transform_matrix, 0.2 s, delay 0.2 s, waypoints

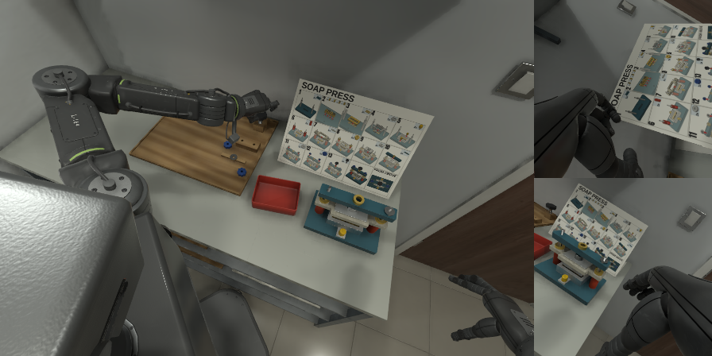R 542 -188 251, -10 26 -96, 72 68 12, 81, tips 13 -10 103, 18 89 104, 3 90 105, -11 90 102, -24 88 86. L 467 436 239, 46 32 -83, -89 14 -43, 24, tips 13 -14 90, 13 -65 91, 5 -37 62, -8 -34 55, -18 -33 50. Base. Camera 187 -57 753, 29 47 -83, 88 -47 4
right matrix: -0.688 0.719 -0.096 0.542 0.679 0.685 0.264 -0.188 0.256 0.116 -0.960 0.251; gripper: 0.081; thumb: 0.013 -0.010 0.103; index: 0.018 0.089 0.104; middle: 0.003 0.090 0.105; ring: -0.011 0.090 0.102; little: -0.024 0.088 0.086
left matrix: 0.021 -0.890 0.456 0.467 -0.938 0.140 0.316 0.436 -0.345 -0.435 -0.832 0.239; gripper: 0.024; thumb: 0.013 -0.014 0.090; index: 0.013 -0.065 0.091; middle: 0.005 -0.037 0.062; ring: -0.008 -0.034 0.055; little: -0.018 -0.033 0.050
base: 0.000 0.000 0.000

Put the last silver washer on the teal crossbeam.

right matrix: -0.686 0.721 -0.095 0.542 0.682 0.683 0.262 -0.188 0.254 0.115 -0.960 0.251
left matrix: 0.264 -0.952 0.152 0.380 -0.954 -0.236 0.183 0.475 -0.139 -0.193 -0.971 0.194; ring: -0.008 -0.034 0.054
base: 0.000 0.000 0.001
